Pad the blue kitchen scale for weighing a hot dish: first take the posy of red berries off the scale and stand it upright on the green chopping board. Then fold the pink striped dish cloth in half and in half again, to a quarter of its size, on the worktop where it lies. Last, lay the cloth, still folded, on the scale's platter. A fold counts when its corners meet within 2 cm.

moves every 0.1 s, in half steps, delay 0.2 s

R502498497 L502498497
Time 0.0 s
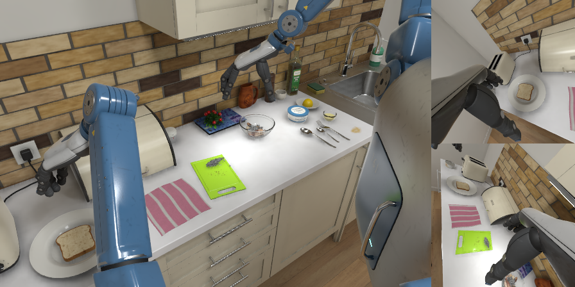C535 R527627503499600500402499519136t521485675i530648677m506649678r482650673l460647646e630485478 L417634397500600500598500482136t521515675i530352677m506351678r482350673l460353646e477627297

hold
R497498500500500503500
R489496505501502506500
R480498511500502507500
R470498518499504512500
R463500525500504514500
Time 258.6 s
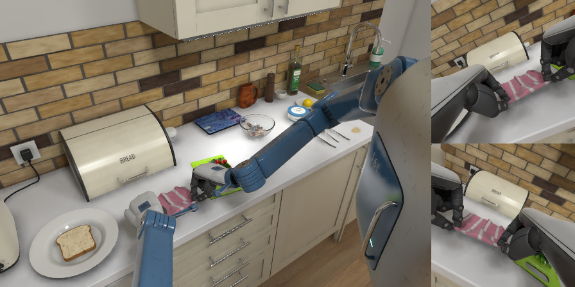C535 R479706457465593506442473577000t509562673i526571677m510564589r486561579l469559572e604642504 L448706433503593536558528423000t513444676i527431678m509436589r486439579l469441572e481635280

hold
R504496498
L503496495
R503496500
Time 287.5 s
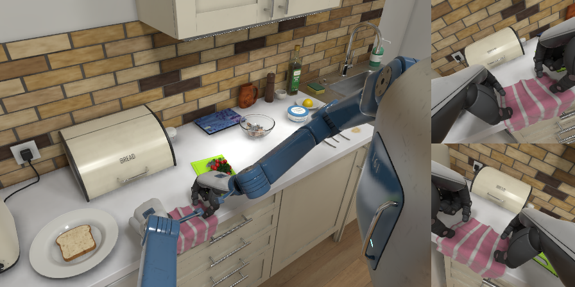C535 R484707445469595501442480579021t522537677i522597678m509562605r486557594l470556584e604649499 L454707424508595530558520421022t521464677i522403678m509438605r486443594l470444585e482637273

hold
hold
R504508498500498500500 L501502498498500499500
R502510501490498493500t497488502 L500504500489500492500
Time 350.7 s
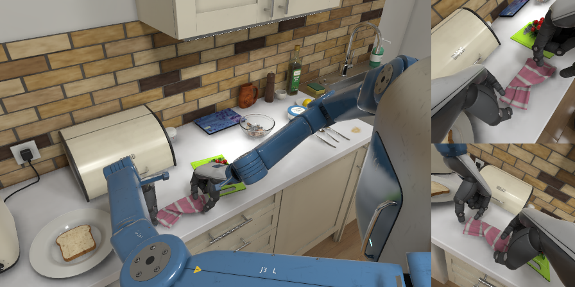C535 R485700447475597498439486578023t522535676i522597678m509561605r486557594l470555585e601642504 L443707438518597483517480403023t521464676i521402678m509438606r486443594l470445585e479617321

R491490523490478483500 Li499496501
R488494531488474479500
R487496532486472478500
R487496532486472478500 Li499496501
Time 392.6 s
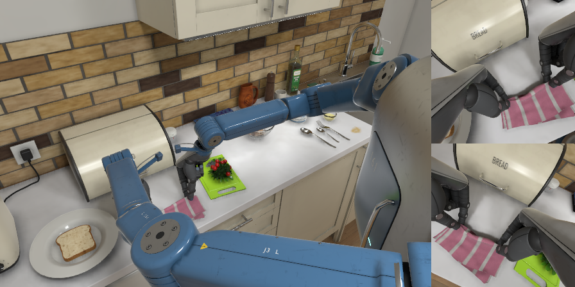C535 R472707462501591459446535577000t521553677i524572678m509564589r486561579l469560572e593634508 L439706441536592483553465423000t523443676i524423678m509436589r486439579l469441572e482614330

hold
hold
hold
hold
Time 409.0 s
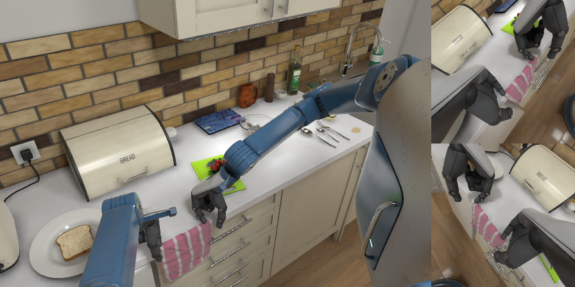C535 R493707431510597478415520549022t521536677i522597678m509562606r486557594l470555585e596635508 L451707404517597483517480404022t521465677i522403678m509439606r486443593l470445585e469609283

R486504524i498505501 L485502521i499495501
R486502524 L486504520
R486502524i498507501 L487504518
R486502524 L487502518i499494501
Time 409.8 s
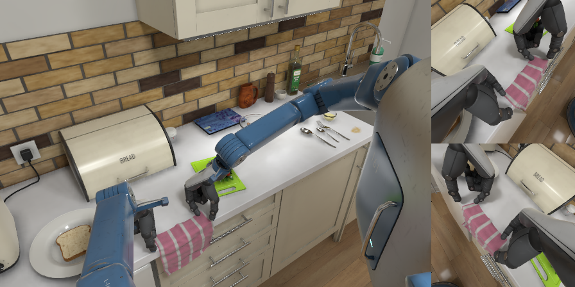C535 R487708440511597477415521548022t521536677i521596678m509562606r486557594l470555585e596631510 L445707413517597483517480404022t521465677i522404678m509439606r486443593l470445585e471611294

R487504522i498508501 L486504520
R487504522 L486504520i498493501
R486504524 L486504520
R487504522 L486504520
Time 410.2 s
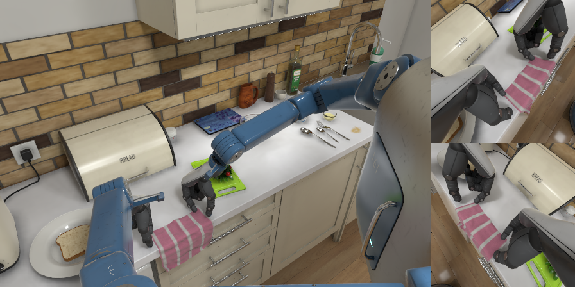C535 R484708444511597477415521548022t521536677i522596678m509562606r486557594l470555585e595630510 L442707418518597483517480404022t521465677i522404678m509439606r486443593l470445585e471611300

R487504522i499508501e489494502 L487504518
R488504521 L489504516
R492504514 L493504510
hold
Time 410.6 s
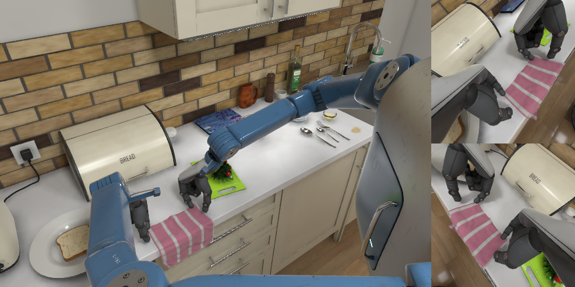C535 R481708449511597477415521548022t521536677i521596678m509562606r486557594l470555585e595629511 L439707422518597483517480404022t521465677i521403678m509439606r486443593l470445585e473612306

Li499493501
L503504495
hold
hold
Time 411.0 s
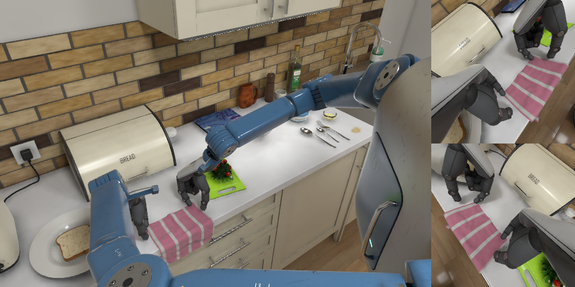C535 R480708451510597477415521548023t521536677i521597678m509562606r486557594l470555585e594628512 L438707424517597483517480404023t521465677i521403678m509439606r486443593l470445585e473612308

hold
Ri498507501
R502504501 L502504497
R497504508 L498504506
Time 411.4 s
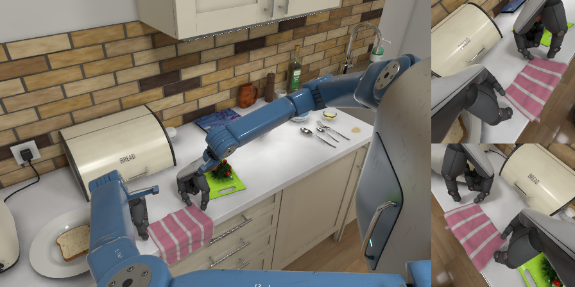C535 R480708451510597477415520548023t521536677i521598678m509562606r486557594l470555585e595628512 L438707424517597483517480404023t521465677i521403678m509438606r486443593l470445585e473612308

R492504519 L494504515
R489504526i499506501 L491504523
R488504528 L488504524i499495500
R489504526 L488504524
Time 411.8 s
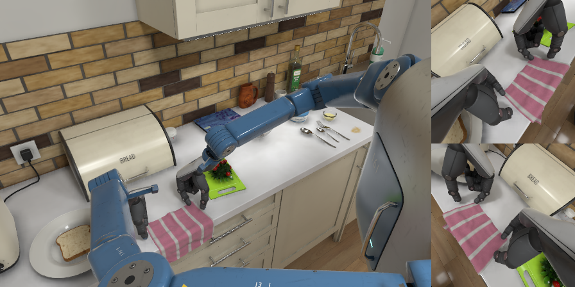C535 R479708452510597477415520548023t521536677i521598678m509562606r486557594l470555585e594628512 L437707425517597483517480403023t521465677i521402678m509438606r486443593l470445585e474612311

R490504525 L488504521
R490504525i499506501 L488502521i499494501
R489504526 L488502521
R489504526i499505501 L489502522
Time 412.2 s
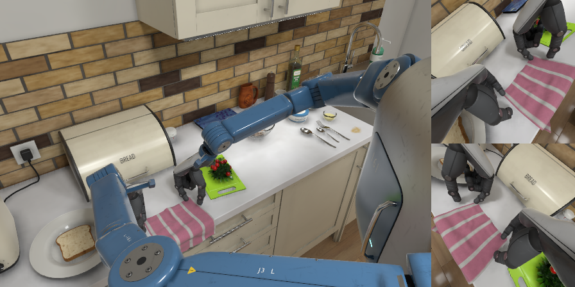C535 R476708457511597477415521548023t521536677i521598678m509562606r486557594l470555585e594627512 L434707431518597483517480404023t521465677i521403677m509438606r486443593l470445585e477613319

R490504525 L489502522
R488504524 L489502522
R489504522 L492502519i499496501
R494504513 L498504510
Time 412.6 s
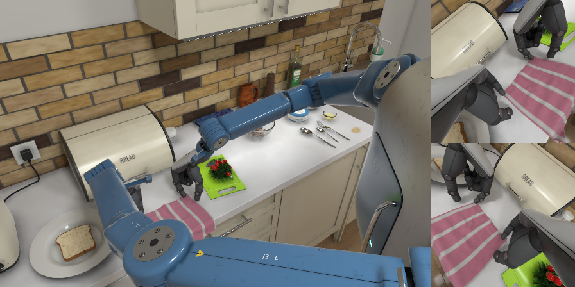C535 R473708463511597477415521548022t521536677i521597678m509562606r486557594l470555585e594626513 L431707435518597483517480404023t521465677i521402678m509438606r486443593l470445585e480613328

R499504504i498505500
hold
hold
hold
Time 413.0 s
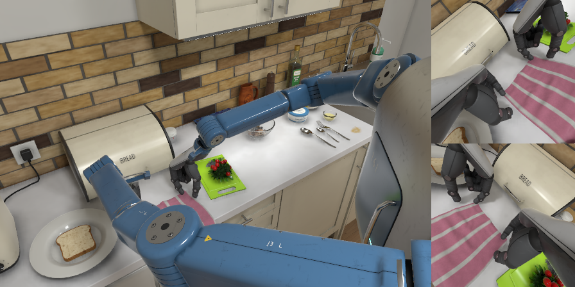C535 R471708466511597477415521548023t521536677i521598678m509562606r486557594l470555585e593625513 L430707439518597483517480404023t521465677i521403678m509439606r486443593l470445585e483613334

Ri499504501
Li499495502
L505494493
L506480492
Ri500504501 L508468489500500500500i499496500e488482486
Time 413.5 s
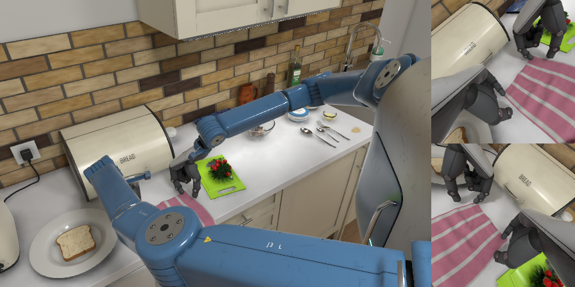C535 R471708466510597477415521548023t521536677i521598678m509562606r486557594l470555585e593625513 L430707439517597483517480404022t521465677i521403678m509439606r486443593l470445585e483613334

L511460484506498502500i500502499e472480456
L516466474513494502500i501504499
L524476466522490503500
L530484460527488504500i500502499
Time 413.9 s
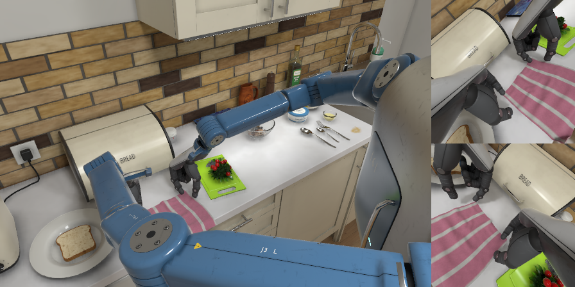C535 R471708466510597477415521548022t521536677i522597678m509562605r486557594l470555585e593625513 L431702437516598485518482403024t521465677i521400679m509438606r486443593l470445585e479610327

L535484456531486505500
R504504498 L541486453534484504500
Ri499503500 L543486449537484504500
L544488448538486505500
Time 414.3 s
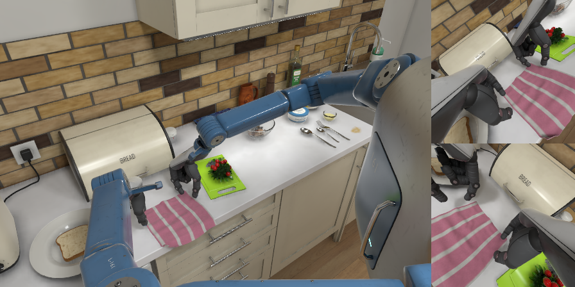C535 R471708466510597477415520549023t521536677i521598678m509562605r486557594l470555585e593625513 L437699431512599505527501404023t521465677i521403678m509439606r486443593l470445585e471610302

L546490449538486505500
L546494452537486504500e540578391
L545500456534486504500e553592408
L541504463531488505500
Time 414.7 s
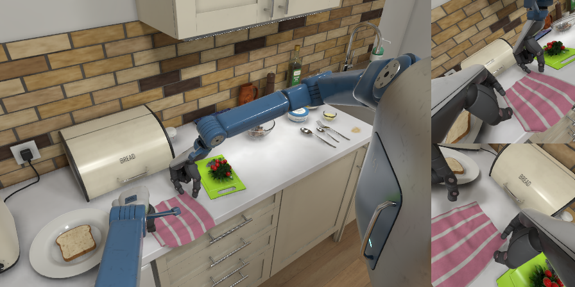C535 R471708466510597477415521548023t521536677i521598678m509562606r486557594l470555585e593625513 L444696423505595530536527411023t521465677i521403678m509439606r486443593l470445585e472617275

L539508466528490505500
Ri499502501 L536512466526492508500
L535516464526492511500
L534520463525492513500
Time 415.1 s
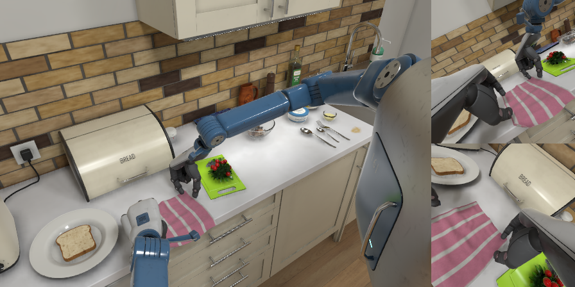C535 R471708466510597477415521548023t521536677i521598678m509562606r486557594l470555585e594625513 L451696417498587549541545421023t521465677i521403678m509439606r486443593l470445585e486638258

L534526463525492513500
L531528466526492516500
L531530466527490514500
Ri499502500 L530532467528490515500
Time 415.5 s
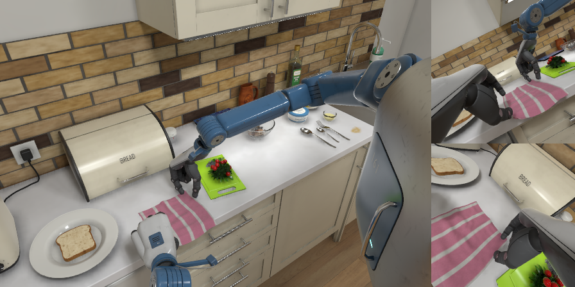C535 R471708466510597477415520548022t521536677i521598678m509562605r486557594l470555585e594625513 L457699411488578562540561432023t521465677i521403678m509439606r486443593l470445585e506657248

L525534471525490513500
L517536480519494511500
L509532491513496509500
L501532498510498507500
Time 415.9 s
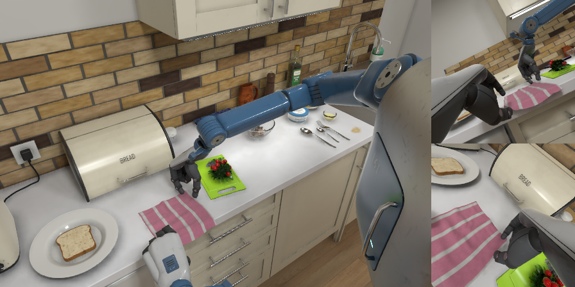C535 R471708466510597477415520548022t521536677i521597678m509562605r486557594l470555585e593625513 L462705405477564573537575446023t521465677i521403678m509439606r486443593l470445585e529673245

L500534503507498505500
Ri499502500 L497532505505498503500
L497524505505500503500
hold
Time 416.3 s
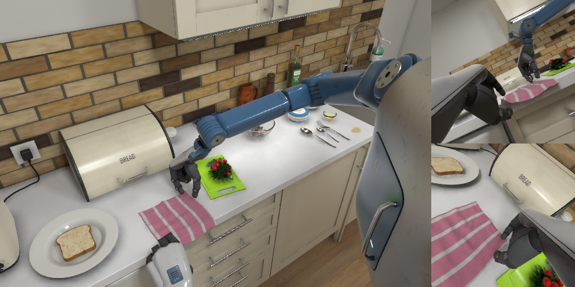C535 R471708466510597477415520549022t521536677i521597678m509562605r486557594l470555585e593625513 L462711406474559577534580451023t521465677i521403678m509439606r486443593l470445585e537678248

L501502498
hold
hold
L494496508
Ri499502501 L487496515498498499500
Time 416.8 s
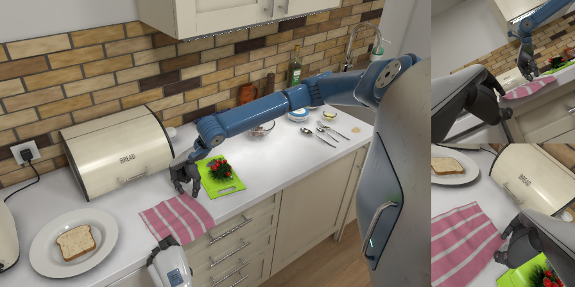C535 R471708466510597477415521549022t521536677i521597678m509562605r486557594l470555585e593625513 L462714407474557578533581452023t521465677i521403678m509439606r486443593l470445585e537679251

L484496523
L485496521
L489492516495500497500
L492486511492500494500
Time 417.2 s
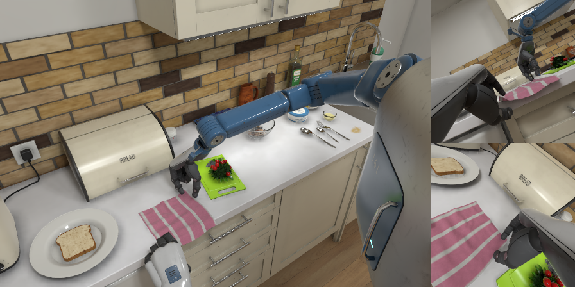C535 R471708466510597477415520549022t521536677i521597678m509562605r486557594l470555585e593625513 L459714409473558577534581452023t521465677i521403678m509439606r486443593l470445585e536679254

Ri500503501 L494480505487500494500
L498480503489500492500
L500484500492500494500
hold
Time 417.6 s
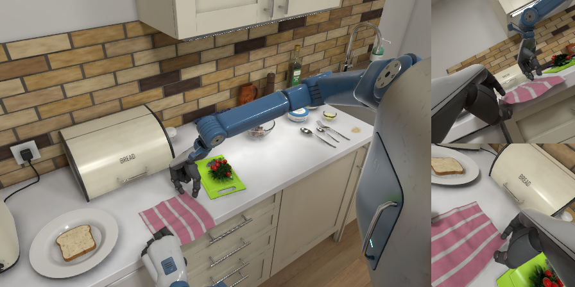C535 R471708466510597477415520549022t521536677i521597678m509562605r486557594l470555585e593625513 L457712412475562574537577448023t521465677i521403678m509439606r486443593l470445585e531678255

Ri499503500
hold
hold
hold
L502498497497500498500t500498500i500501500
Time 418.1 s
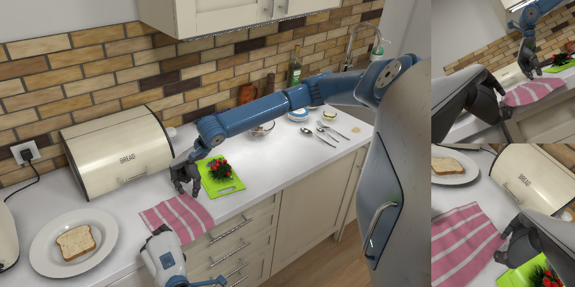C535 R471708466510597477415520549022t521536677i521597678m509562605r486557594l470555585e593625513 L457711413477566572539574445023t521465677i521403678m509439606r486443593l470445585e529676254

Ri499504501 L502496497493500495500t500494500i500504500
L502494497492500494500t500491500i500508500
L502492497492500494500t500495500i500510500
L502492497492500494500t500495500i500505500
L502494497492500494500t500499500i500501500
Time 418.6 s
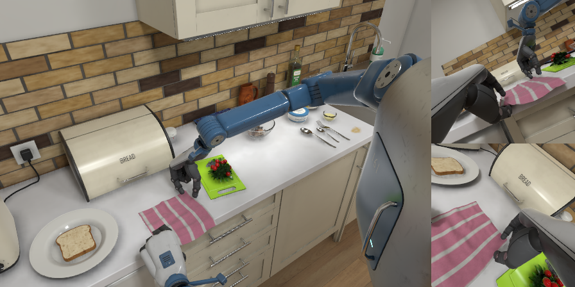C535 R471708466510597477415520549022t521536677i521597678m509562605r486557594l470555585e593625513 L457711412478569569541571442015t521459677i522407678m509439606r486443593l470445585e527675253

L502494497492500494500t500490498i501508498m500500498r500500499l500499499
L502494497493500495500t500499500i500501500m499500500r500500501l500499500
L502494497495500497500t500494499i500505499m499500499r500500499l500500499
Ri499504500 L502498497t501490497i502509497m500500496r500500496l501500496
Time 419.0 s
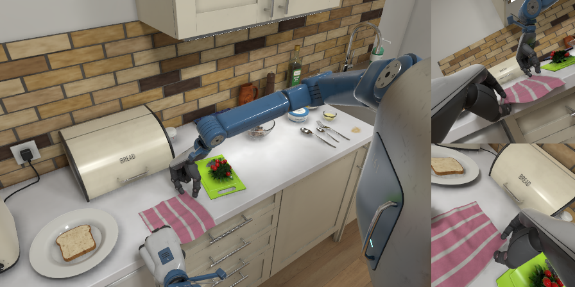C535 R471708466510597477415520549022t521536677i521597678m509562605r486557594l470555585e593625513 L458710412481573565544566439006t522453676i522414678m509439605r486443593l470445584e524673252

Lt501488497i502511497
Lt500496499i500504499m500500495r500500496l501499496
Lt499501501i499499501m500500495r500500496l501499496
Lt500502501i500498501r500499496
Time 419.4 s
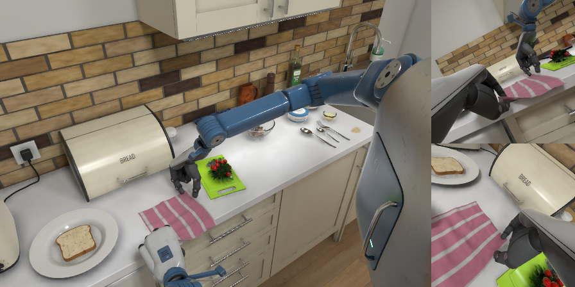C535 R471708466510597477415521549022t521536677i521597678m509562606r486557594l470555585e593625513 L458710411482575564545564437000t522444674i524423675m509438601r486443590l470444581e523672252

Lt500502501i500497501m500500496r500499496l500499497
L500496500m500499497r499498498
Lt500502500i499498501m500499500r499499500l500500501
Ri500503501 Li499498501m500500503r499500503l500501503
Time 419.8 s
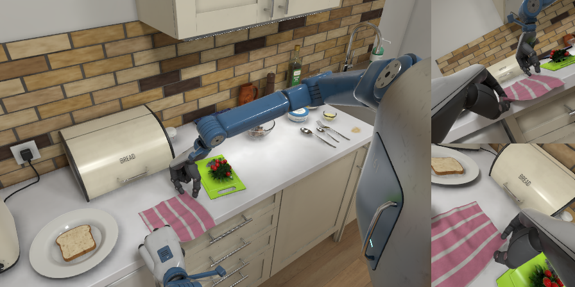C535 R471708466510597477415521549022t521536677i521597678m509562606r486557594l470555585e593625513 L458710411482575564545564437000t522446675i524422676m509438596r486442585l470443577e523672252

Lt499502501i499498501m500501504r500500504l501501503
Lt500502501m500501504r500500503l501501503
Lm500500503r500500503
Lt500499500m500500503l500501502
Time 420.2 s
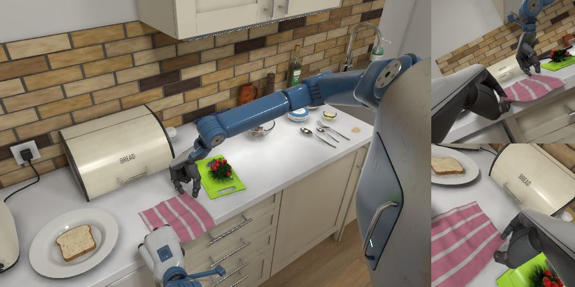C535 R471708466510597477415521549022t521536677i522597678m509562606r486557594l470555585e593625513 L458710412482575564545564437000t522448676i523418678m509438598r486442587l470443579e522672252

Lt500495499i501505499
Ri499504501 L502496497t501487496i502512496m500500498r500500498l500500499
Lt502483494i503516494m500500495r500500496l501499497
L502494497l501499497
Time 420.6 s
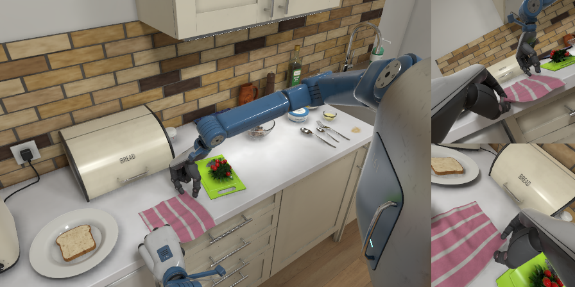C535 R471708466510597477415521549022t521536677i522597678m509562606r486557594l470555585e593625513 L458710412482575564545564437000t522447676i523419678m509438601r486442590l469444581e522672252

L502494497t501486495i502513495m500500496r500499496l501499497
Lt501485495i502514495m500500496r500499496l501499497
Lt501484494i502515494m500500496r500499496l500499497
Lt502483494i503516494m500499496l500499497
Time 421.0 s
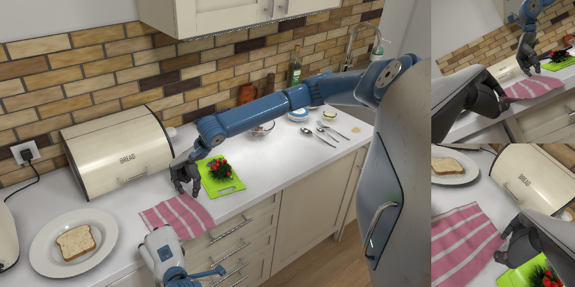C535 R471708466510597477415520549022t521536677i521597678m509562605r486557594l470555585e593625513 L458709411482575564545564437000t522444675i524424676m509438596r486442586l470443578e523672252

Lt502482493i503517493m500499497r499499497
Lm500499497r499498498l500499498
Lm500499498
Ri499504500 Lr500498499
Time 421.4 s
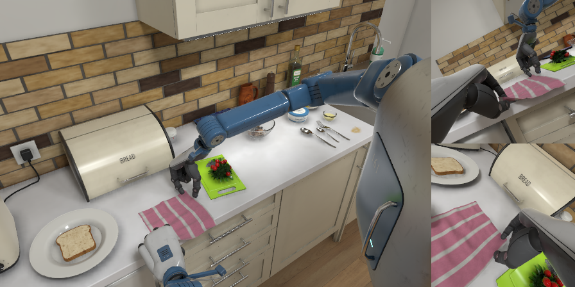C535 R471708466510597477415520549022t521536677i521597678m509562605r486557594l470555585e593625513 L458709411482575564545564437000t522444675i523424676m509437591r486441581l469442574e523672252

Lr500499499
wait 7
Ri499503501
hold
hold
hold
hold
hold
hold
R502486497
R503470495500500500500
R506458492502502504500
R510462485505502506500i500498500
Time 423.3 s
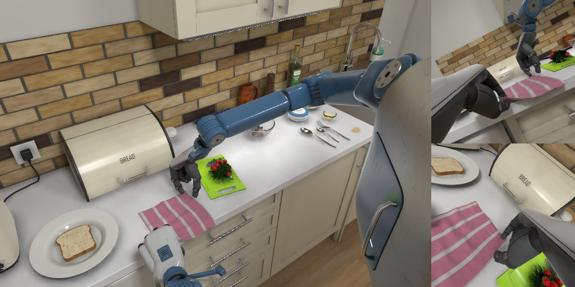C535 R471707466511597477415521549023t521536677i521599679m509562606r486557594l470555585e593625513 L458709411482575564545564437000t522444675i523424676m510436589r486439580l469441572e522672252

R520474472511506512500
R529488459516508519500 L502498497
R536498449522510525500
R538502446522512528500e519536484
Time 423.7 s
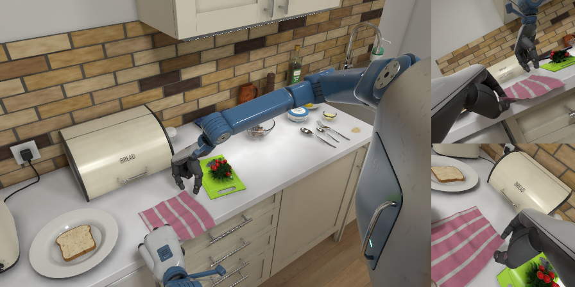C535 R473700463503598482416512552023t521536677i521598679m509562605r486557594l470555585e595623514 L458709411482575564545564437000t522444675i523424676m510436589r486439580l469441572e523672252

R539504442524512529500e514548476
R537504443524512529500
R537506443524512529500
R537508443524512529500
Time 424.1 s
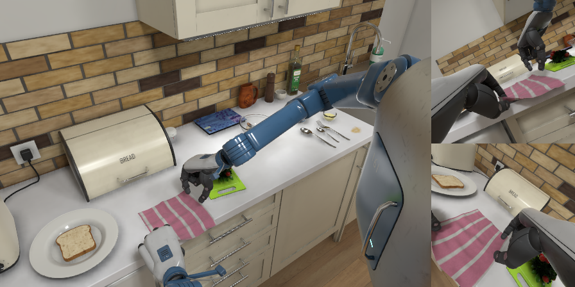C535 R479700454483598498420487559023t521536677i521598679m509562605r486557594l470555585e600629512 L458709411482575564545564437000t522444675i523424676m510436589r486439580l469441572e523672252

R537508443525512527500
R537506443525512527500
R537508443524514529500e504578439
R536508442524514529500
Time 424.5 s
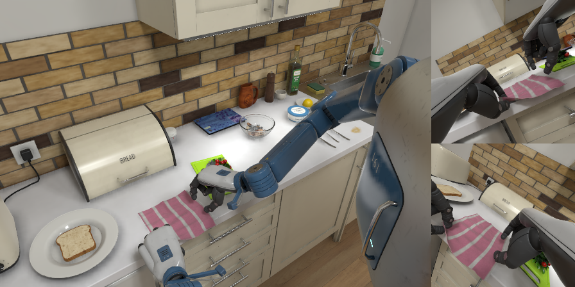C535 R485700445464592515430462561023t521536677i521598679m509562605r486557594l470555585e604643503 L458709411482575564545564437000t522444675i523424676m510436589r486439580l469441572e522671252

R535508444524514529500
R534510445524512529500
R532512447525512530500
R530514450525512527500e511566425
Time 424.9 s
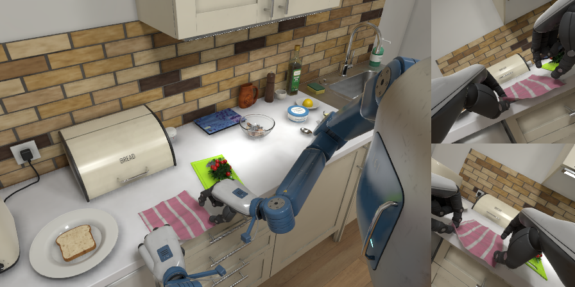C535 R492701435449579533446440560023t521536677i521598679m509562605r486557594l470555585e605657491 L458709411482575564545564437000t522444675i523424676m510436589r486439580l469441572e522671252

R522522462519510521500e523558428
R514530476514506515500e535546436
R507538490510502510500e537532450
R504546498508500506500
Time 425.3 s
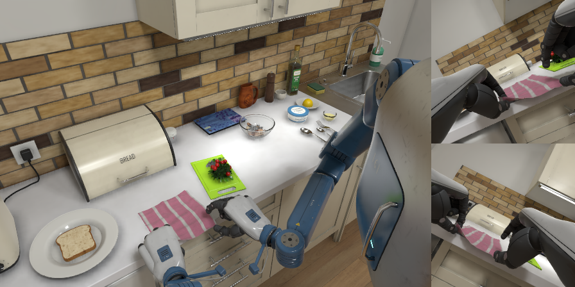C535 R496703428439564547462424553023t521536677i521598679m509562605r486557594l470555585e609670477 L458709411482575564545564437000t522444675i523424676m510436589r486439580l469441572e522672252

R502546501507500505500
R500540503505500503500
R500524500503500502500
hold
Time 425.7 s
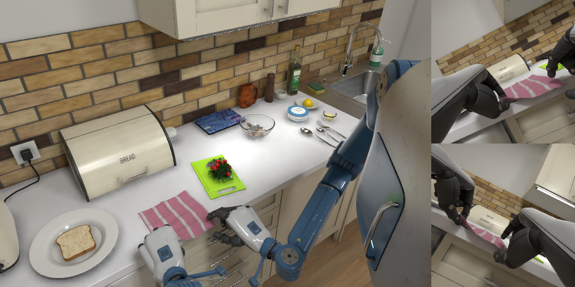C535 R496712428437558551466420549023t521536677i521598679m509562605r486557594l470555585e614674469 L458709411482575564545564437000t522444675i523424676m510436589r486439580l469441572e522672252

hold
hold
hold
hold
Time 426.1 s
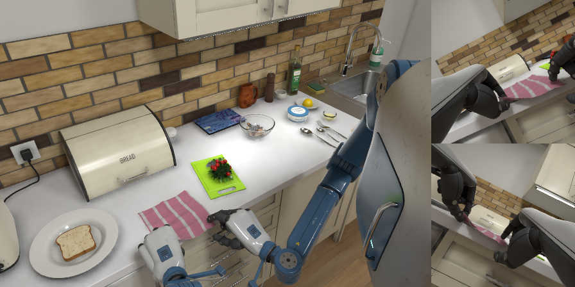C535 R496714428436557552466419548023t521536677i521598679m509562605r486557594l470555585e614675468 L458709411482575564545564437000t522444675i523424676m510436589r486439580l469441572e522672252

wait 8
R497498505
R491496513
R488496521
R488496521
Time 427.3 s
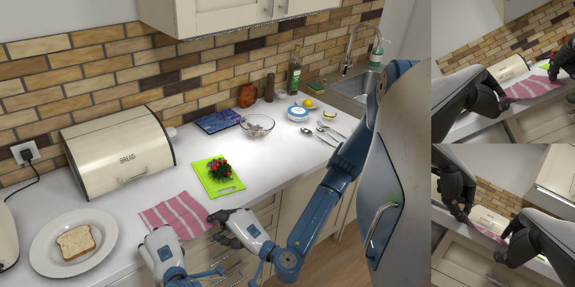C535 R495714429437557552466419548023t521536677i521598679m509562605r486557594l470555585e613675468 L458709411482575564545564437000t522444675i523424676m510436589r486439580l469441572e522672252

R487496518
R490492515497500498500
R493488510493500495500
R497482505489500495500
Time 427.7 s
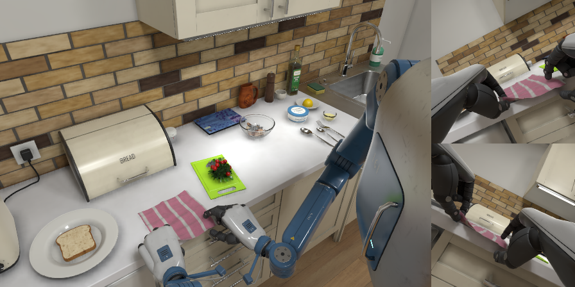C535 R492713433437558552466419548023t521536677i521598679m509562605r486557594l470555585e613674471 L458709411482575564545564437000t522444675i523424676m510436589r486439580l469441572e522672252

R498480503489500495500
R499480502490500493500
hold
hold
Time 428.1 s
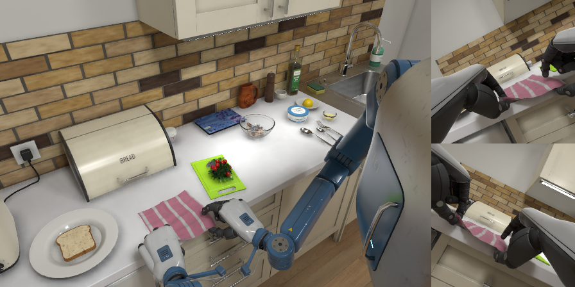C535 R491711434439564547463424554023t521536677i521598679m509562605r486557594l470555585e613672473 L458709411482575564545564437000t522444675i523424676m510436589r486439580l469441572e522672252

hold
hold
hold
hold
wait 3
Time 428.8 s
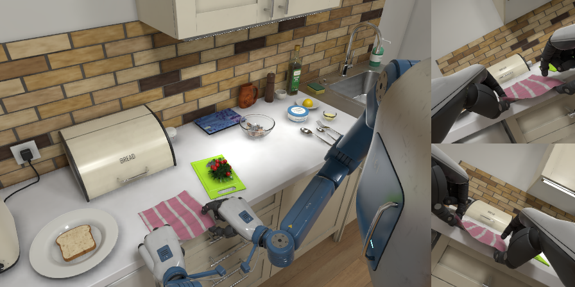C535 R491710434440565546462426555023t521536677i521598679m509562605r486557594l470555585e613671474 L458709411482575564545564437000t522444675i523424676m510436589r486439580l469441572e522672252

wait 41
R503496500498500499500t500501500i500497500
R501496498495500497500t500504500i500493500
R501494498493500495500t500506500i500492500e494494508
R501496498492500494500t500505500i501493499
R501494498490500493500t500505500
R501494498489500492500t500505498i501492498m500500499r500500499l500500499
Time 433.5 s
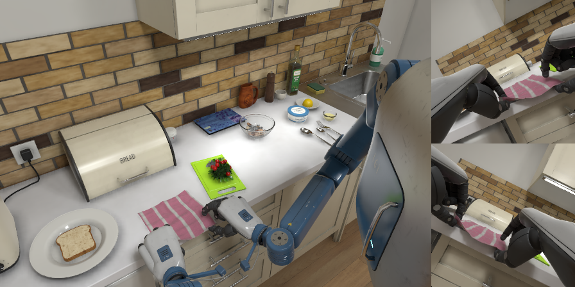C535 R491710434441568545460428557016t521540677i521592679m509562605r486557594l470555585e613671475 L458709411482575564545564437000t522444675i523424676m510436589r486439580l469441572e522672252

R501494498490500493500t500501500i500499500m499500500r499500500l501500500
R502494497490500493500t500503499i500499499r499500500
R501494498490500493500t501509498i501493498m500500497r500501497l500501497
Rt500499500i499502500m501500500r501500500l500500501
